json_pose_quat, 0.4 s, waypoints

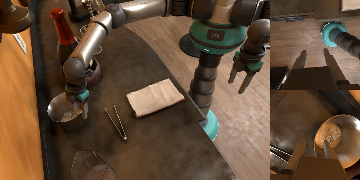R 542 -417 114, 15 -16 -98, -18 -98 13, 44. L 270 117 186, 0 -1 -100, -70 -71 0, 44. Camera 844 13 773, -56 -31 -77, -39 92 -8
{"right": {"position": [0.542, -0.417, 0.114], "rotation": [0.073, 0.990, -0.084, 0.083], "gripper": 0.044}, "left": {"position": [0.270, 0.117, 0.186], "rotation": [0.003, 0.925, -0.380, 0.002], "gripper": 0.044}}

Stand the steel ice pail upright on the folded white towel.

{"right": {"position": [0.546, -0.423, 0.084], "rotation": [0.073, 0.990, -0.084, 0.084], "gripper": 0.033}}
